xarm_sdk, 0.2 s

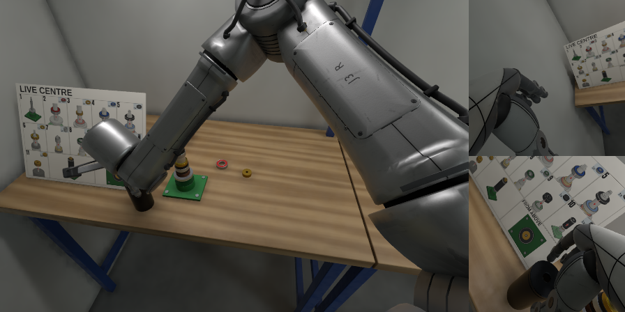R 608 84 101, 0 0 -100, 100 0 0, 44, tips 12 12 134, 17 98 135, 7 47 73, -11 46 64. L 460 524 500, 0 0 -100, -100 0 0, 104, tips 9 10 133, 25 -112 135, 7 -113 135, -11 -113 131. Base. Head -20 41. Camera 134 -26 558, 70 -26 -66, -34 -94 0
right.set_servo_cartesian([607.7, 83.6, 101.4, -179.9, 0.0, 90.2])
right.set_gripper_position(361)
right.move_thumb(12.3, 12.1, 133.6)
right.move_index(17.0, 98.1, 135.1)
right.move_middle(6.9, 46.7, 72.7)
right.move_ring(-10.7, 45.9, 64.0)
left.set_servo_cartesian([460.3, 523.5, 500.3, 179.9, -0.1, -90.0])
left.set_gripper_position(850)
left.move_thumb(8.8, 9.9, 133.1)
left.move_index(24.9, -112.5, 134.8)
left.move_middle(6.5, -112.6, 135.3)
left.move_ring(-11.4, -113.2, 131.3)
base.move(0.0, 0.0, 0.0)
head.move(-20.1, 41.5)

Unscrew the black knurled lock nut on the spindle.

right.set_servo_cartesian([607.6, 84.0, 111.1, -179.9, 0.0, 90.2])
right.set_gripper_position(425)
right.move_thumb(11.1, 5.3, 133.6)
right.move_index(16.0, 100.1, 135.2)
right.move_middle(6.9, 47.3, 78.6)
right.move_ring(-10.7, 44.8, 69.5)
left.set_servo_cartesian([460.0, 523.5, 500.6, 179.9, 0.0, -90.0])
base.move(0.0, -0.1, 0.0)
